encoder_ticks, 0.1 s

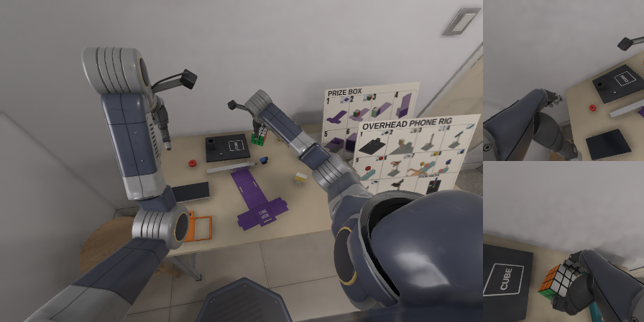R joints 35 61 -58 70 19 -86 58, 642 -322 96, 0 0 -100, 76 -65 0, 51, tips 16 14 124, 21 80 125, 4 81 125, -13 80 122, -28 77 109. L joints -30 64 6 88 -23 -115 9, 544 26 282, 0 0 -100, -100 0 0, 96, tips 15 12 123, 21 -106 124, 4 -106 125, -13 -107 122, -28 -104 102. Torso joints 505. Base. Camera 107 -30 604, 61 -24 -75, -36 -93 0
2448,2746,1387,2841,2259,1068,2706,51,16,14,124,21,80,125,4,81,125,-13,80,122,-28,77,109,1705,2780,2115,3045,1787,737,2153,96,15,12,123,21,-106,124,4,-106,125,-13,-107,122,-28,-104,102,505,0,0,2048

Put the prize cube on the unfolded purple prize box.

2458,2723,1377,2920,2282,1068,2646,36,16,29,122,21,71,124,4,76,124,-12,78,122,-28,76,109,1705,2780,2116,3046,1787,737,2153,96,15,12,123,21,-106,124,4,-106,125,-13,-107,122,-28,-104,102,505,0,0,2048
